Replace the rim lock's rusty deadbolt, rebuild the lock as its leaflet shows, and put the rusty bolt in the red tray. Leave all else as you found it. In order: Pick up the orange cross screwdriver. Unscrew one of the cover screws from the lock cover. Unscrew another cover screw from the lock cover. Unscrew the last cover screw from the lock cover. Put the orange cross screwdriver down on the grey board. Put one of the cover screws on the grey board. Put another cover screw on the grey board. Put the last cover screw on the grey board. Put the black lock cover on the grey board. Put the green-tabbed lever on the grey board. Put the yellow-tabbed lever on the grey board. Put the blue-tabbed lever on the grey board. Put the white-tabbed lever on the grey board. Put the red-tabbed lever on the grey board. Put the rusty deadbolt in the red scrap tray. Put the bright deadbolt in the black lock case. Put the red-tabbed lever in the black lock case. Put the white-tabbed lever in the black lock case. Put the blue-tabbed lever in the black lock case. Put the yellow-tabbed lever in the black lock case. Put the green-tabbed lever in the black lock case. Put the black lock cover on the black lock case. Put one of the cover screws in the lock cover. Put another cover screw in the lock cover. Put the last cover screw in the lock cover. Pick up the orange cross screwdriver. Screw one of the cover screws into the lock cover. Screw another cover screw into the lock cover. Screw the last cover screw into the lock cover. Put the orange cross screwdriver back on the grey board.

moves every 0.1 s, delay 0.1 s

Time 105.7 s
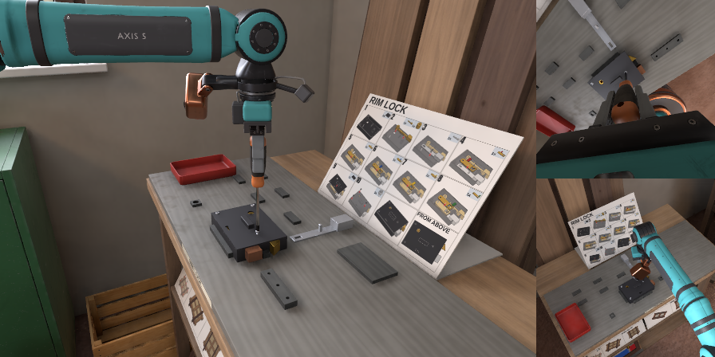C524 R494570420500600499502499400033

R499488500
R498486500
R498487500
R498489501500501500500
R498493501500504500500
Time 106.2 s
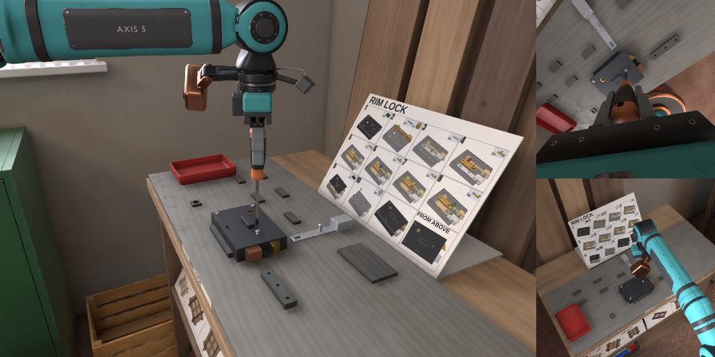C524 R494566420500600500502500400033

R499496501500509500500
R499498502500519500500
R497498504500528499500
R497498506500537499500
R497498507500543499500
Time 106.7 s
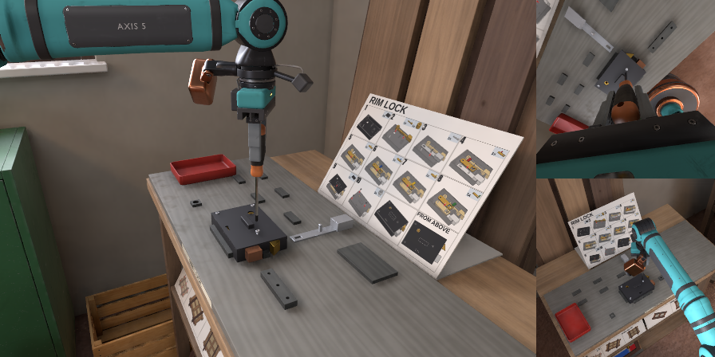C524 R494565422500600499476499403033

R498498507501546500500
R498499507501547500500
R497499507501547500500
R497499508500548500500
R496499508500548500500
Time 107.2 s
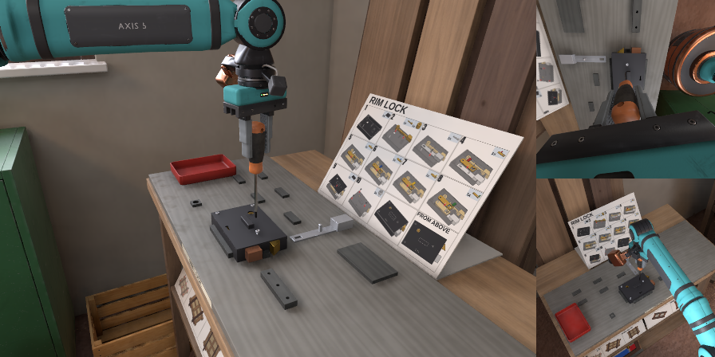C524 R493565425499600500419500442033

R495498508500548499500
R495498508500547499500
R495498508500547499500
R497499509500547500500
R498499509500548500500
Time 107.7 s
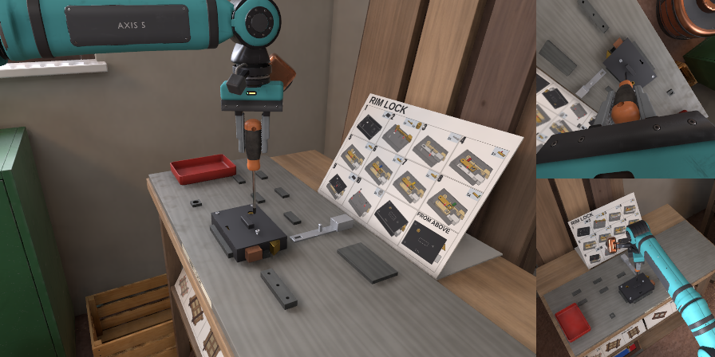C524 R492564428500600500401500512033

R498498509500547500500
R496498509500547499500
R496498509500547499500
R497498510500548499500
R498498510500548500500
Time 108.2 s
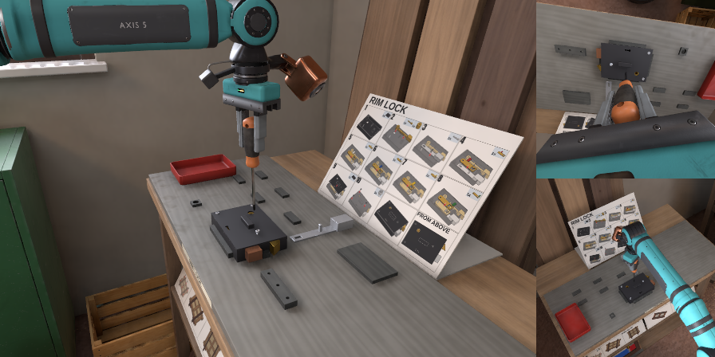C524 R491564433500600500434500575033

R498499511500548500500
R497498511500547500500
R498497511500547500500
R498497510500547500500
R498498510500548500500
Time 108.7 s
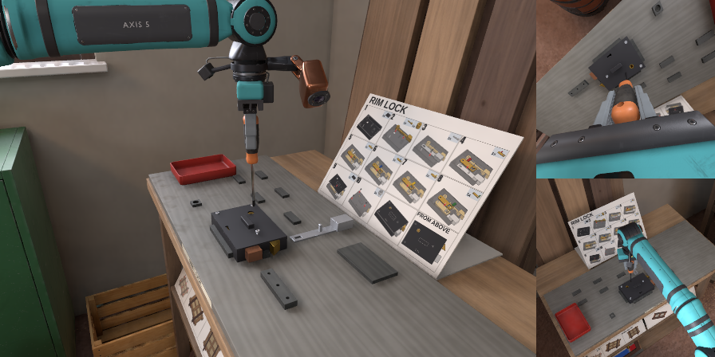C524 R490564437500600500501500600033

R498499510500548500500
R498499510500548500500
R500499510500547501500
R500499509500547501500
R500499508500548501500
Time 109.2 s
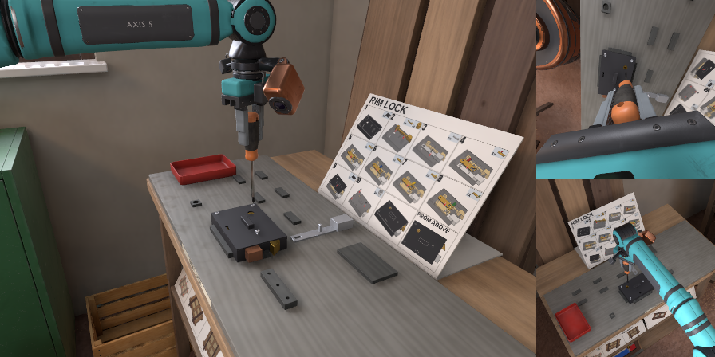C524 R490564442500600500568499573033

R498498509499548500500
R498498508500548500500
R499499509500547500500
R500499510500547500500
R499499510500547500500
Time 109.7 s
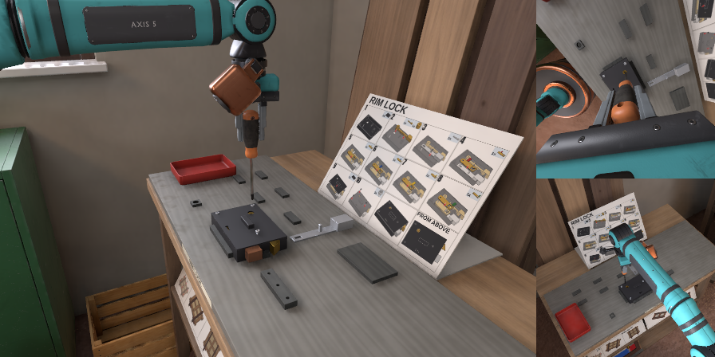C524 R490564446500600500600500508033

R499499510500548500500
R500499509500547500500
R501498506501543501500
R501498504501538501500
R499498502501528500500
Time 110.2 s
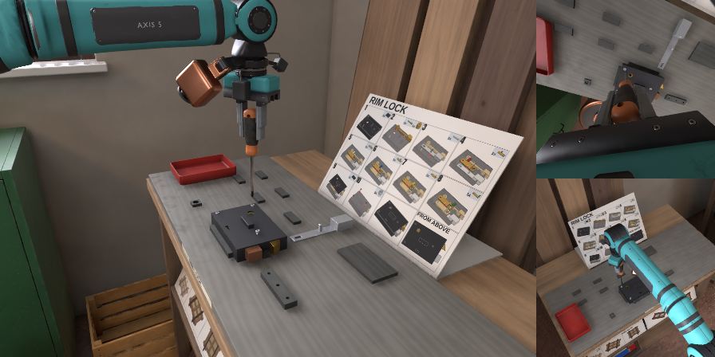C524 R490564450500600499581500442033

R499499502500519500500
R498502502500510500500
R498507500
R498509499
R499509498
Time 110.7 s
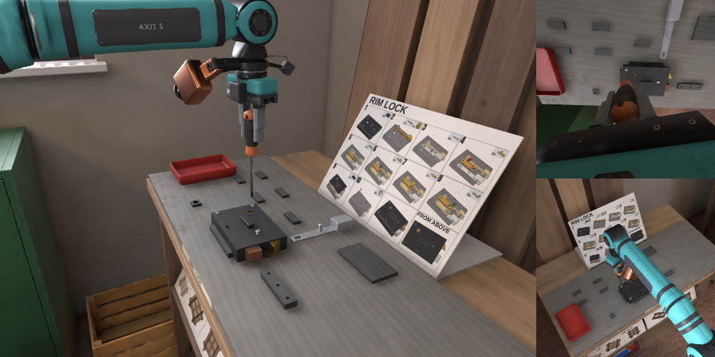C524 R490566451500600500566500424033

R499506499
R499504499
hold
hold
hold
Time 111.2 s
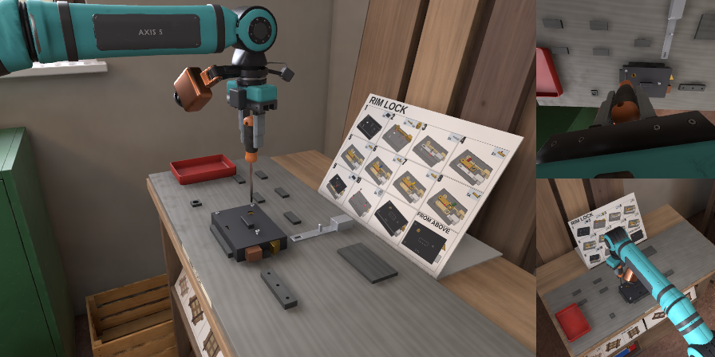C524 R490569450500600500566500425033

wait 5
R500500500
R501501500
R501503501500501500500
R501504501
R500504500
R499503500
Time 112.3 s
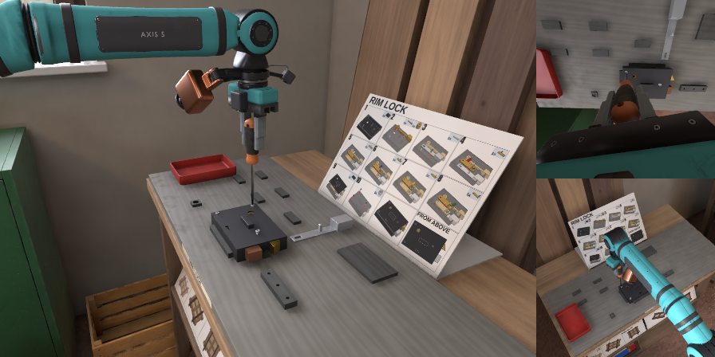C524 R491570451500600500565500424033

hold
hold
hold
R499502500
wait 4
R498501500501496500500
R498501500501491500500
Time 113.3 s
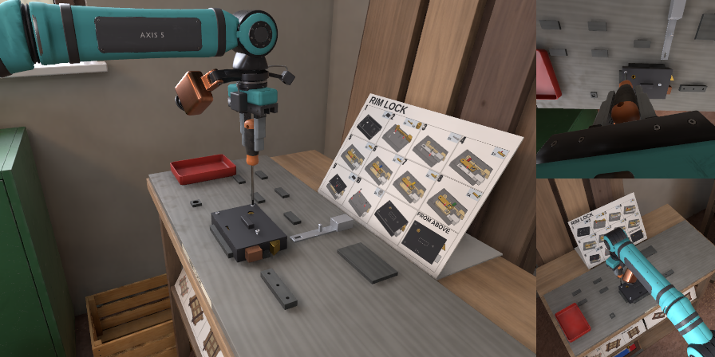C524 R491571451500600499565499424033

R498501500501482500500
R499501501500474501500
R499501502500465501500
R497501502500460500500
R497501501501456500500
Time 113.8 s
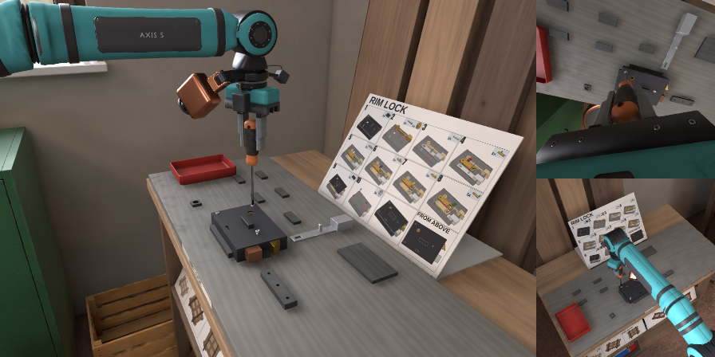C524 R490571451500600499584500446033

R497501501501455500500
R499502500501455501500
R499502500501455501500
R497502500501455500500
R497502499501455500500
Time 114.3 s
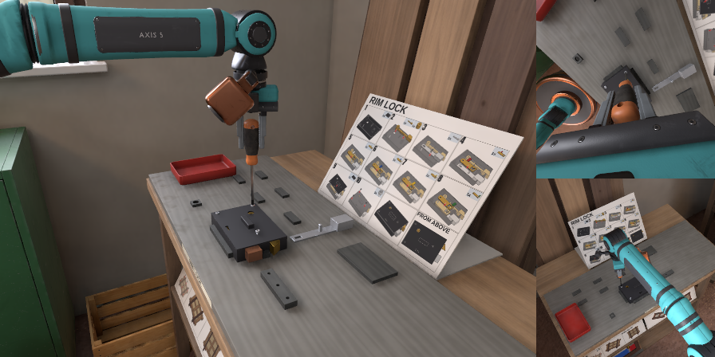C524 R490571451500600499599500511033

R497501499501455500500
R497501500500455500500
R497501500500455500500
R498501500500455500500
R499501499501455501500
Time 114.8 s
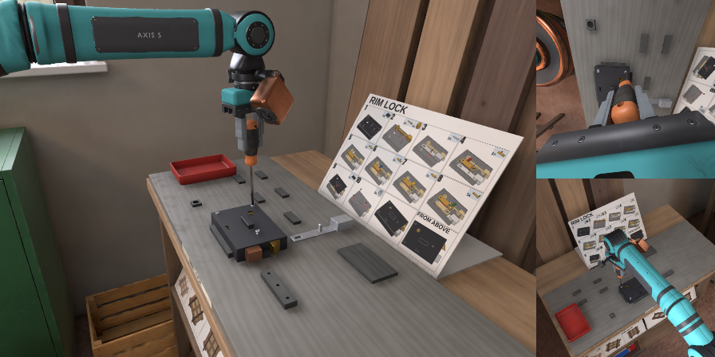C524 R489571451501600499570500571033

R500501499501455501500
R498501499501455500500
R499502499501455500500
R499502499501455500500
R501502497502455501500
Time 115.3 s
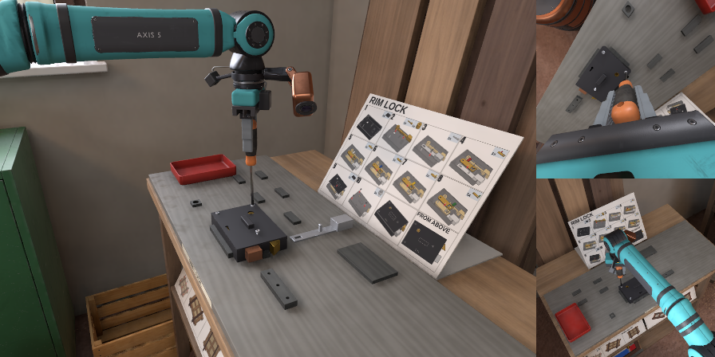C524 R489571451500600499509501600033

R499502497502455500500
R500502497502456500500
R500502499501456500500
R500502501500455500500
R500501499501455500500
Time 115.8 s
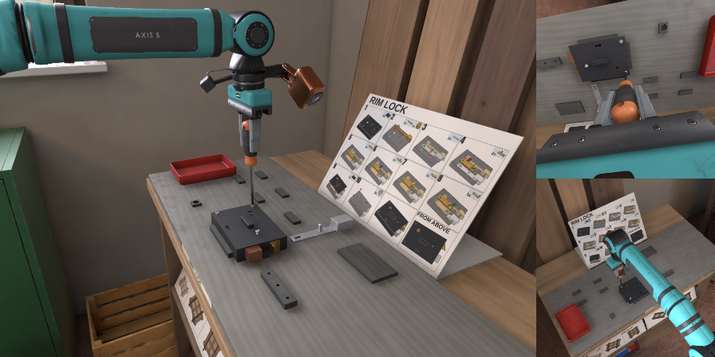C524 R489571450500600500444500583033

R500501500501455500500
R500501498502455500500
R500501499501455500500
R500502500501455500500
R501502500501455501500
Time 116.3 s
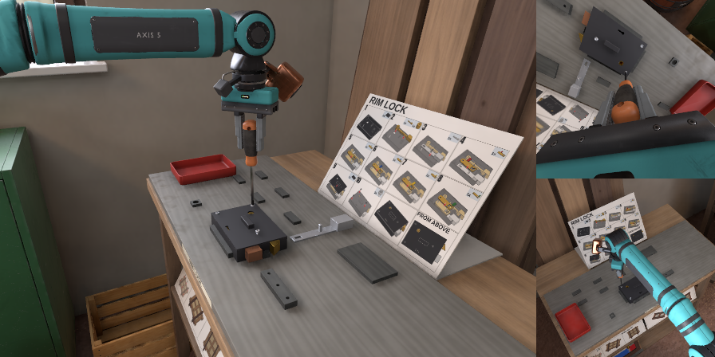C524 R489571449500600499404500528033

R501501500501455501500
R501501500501455501500
R499501500501455500500
R499501500501455500500
R501501501501455501500
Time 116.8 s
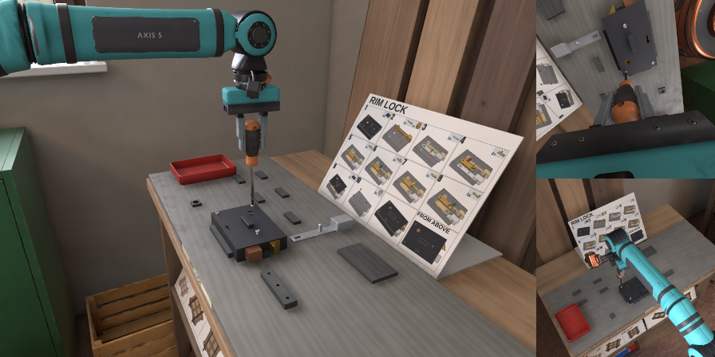C524 R490571449500600499408500461033

R500501502500455501500
R500501502500455501500
R499501501501455500500
R500501501501455501500
R500501501501456501500
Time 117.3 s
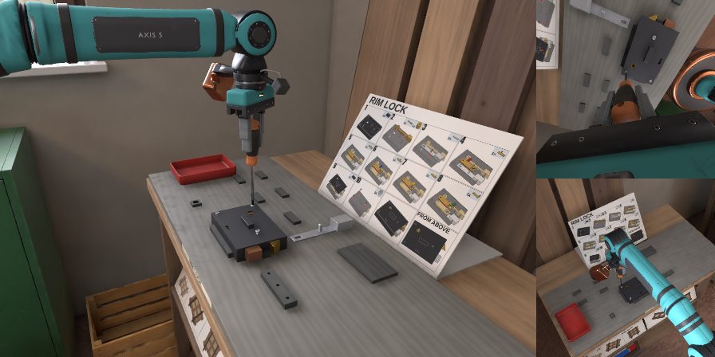C524 R490571450501600499454500411033

R500501502500459501500
R500502501501464501500
R500502501501473501500
R498502501501482500500
hold
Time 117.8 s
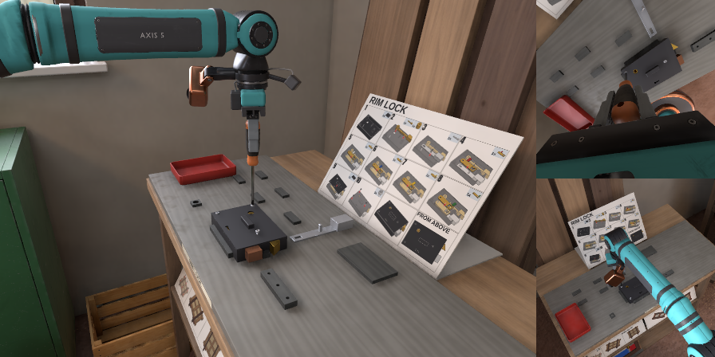C524 R491571450500600500511500401033

R498502502500496500500
hold
hold
hold
R499502500
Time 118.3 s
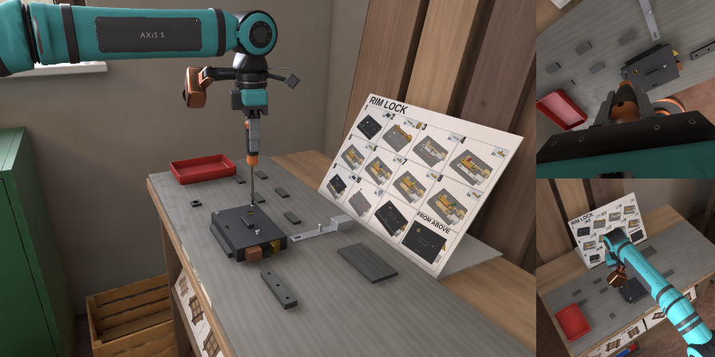C524 R491571451500600498519498402033

hold
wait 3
R499499501
R499497501
R498495500
R498493499502501500500
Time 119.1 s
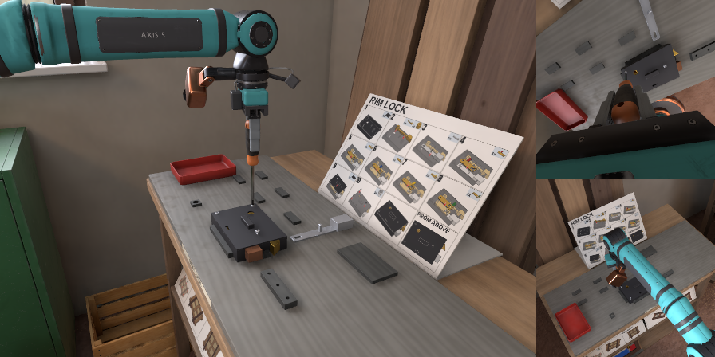C524 R491571451500600498519498402033

R498494498502506500500
R498496498501512500500
R499498498500525500500
R499498498500537500500
R499498498500550500500
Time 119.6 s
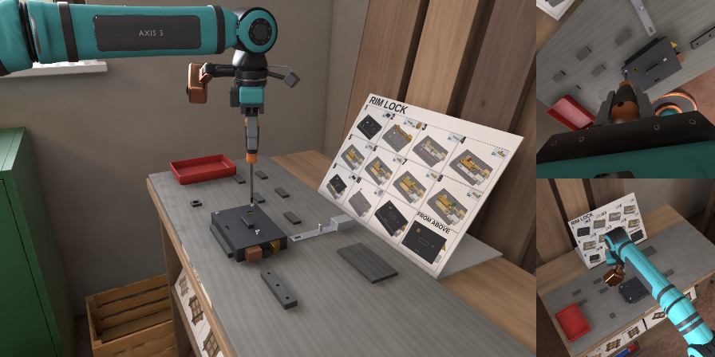C524 R490569450500600500499500400033

R499499498500557500500
R499499498500561500500
R498498497501563500500
R497498498501564499500
R496498499500564499500
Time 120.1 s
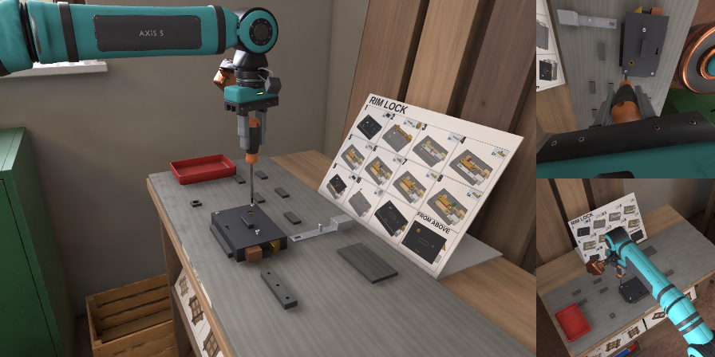C524 R490569450499600500421499438033

R498499499500564500500
R498499500500564500500
R499498500500564500500
R497498500500564499500
R497498500500563499500
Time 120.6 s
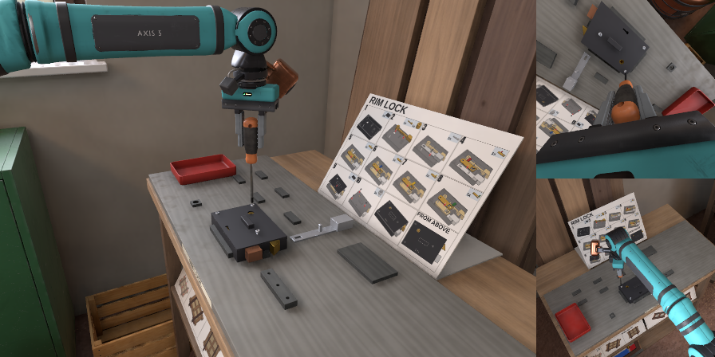C524 R490569450499600500405499532033

R496498500500563499500
R498498501500564500500
R498498501500564500500
R499499503499564500500
R498499503499564500500
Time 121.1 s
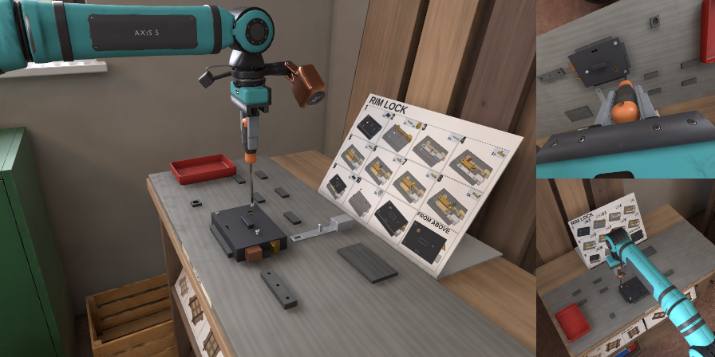C524 R489569450500600501474499596033

R499499502500564500500
R499499501500564500500
R500498501500563500500
R501498501500562501500
R502498501500558501500
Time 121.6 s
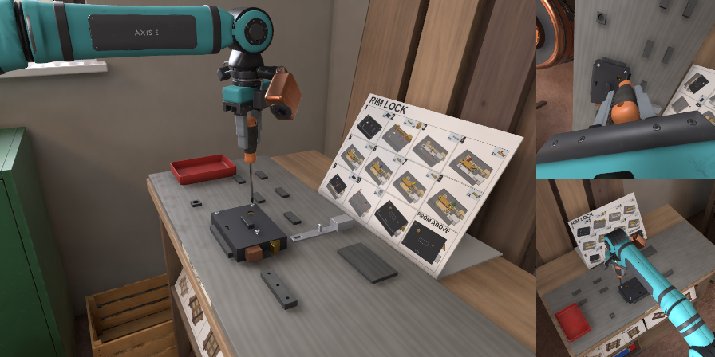C524 R489569451501600500566499575033

R502498500500551501500
R500498499500538500500
R499499499500525500500
R498501499500513500500
R499503500
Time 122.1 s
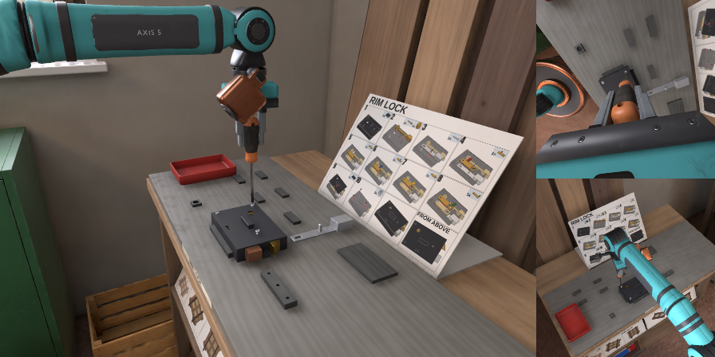C524 R490569451500600500598499522033

R499504500
R500504499
R499503500500496500500
R500502500500491501500
R499501500500481501500
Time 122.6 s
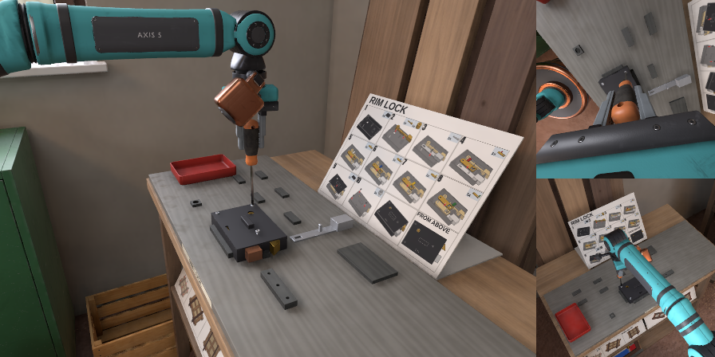C524 R490571451501600500598499522033

R499501499501472501500
R498501499501463500500
R498501499501457500500
R498501500500453500500
R498501499500452500500
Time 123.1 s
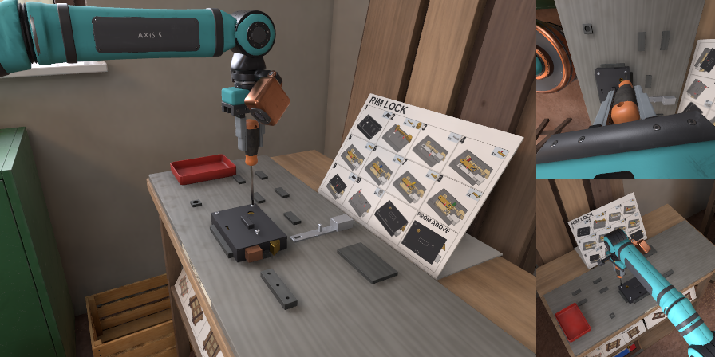C524 R489571451500600500576500565033

R498500498501451500500
R498500498501451500500
R498501498501451500500
R499501498501452500500
R499501498501452500500
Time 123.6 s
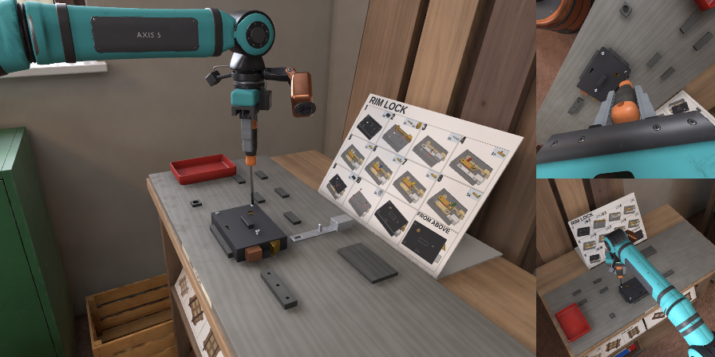C524 R489571450500600500512500599033

R499501498501452500500
R500501498501451500500
R500501498501451500500
R500501498501451500500
R500501499501452500500
